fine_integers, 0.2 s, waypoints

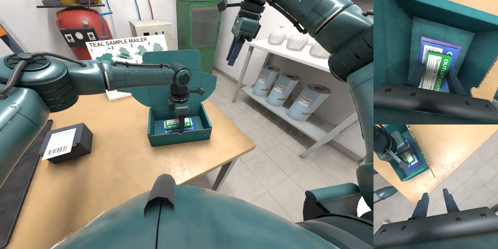R 572 -249 266, 4 17 -98, 97 -25 0, 36. L 491 -46 49, 0 0 -100, -100 -1 0, 53. Base. Camera 109 -12 433, 68 -11 -72, -15 -99 0
57236,-24852,26639,-23958,-18535,-2105,3593,49079,-4588,4912,22308,-22105,-62,5266,0,0,0

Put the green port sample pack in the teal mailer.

57229,-24852,26641,-23958,-18535,-2105,3593,49078,-4587,4612,22296,-22069,3,6536,-21,12,-1
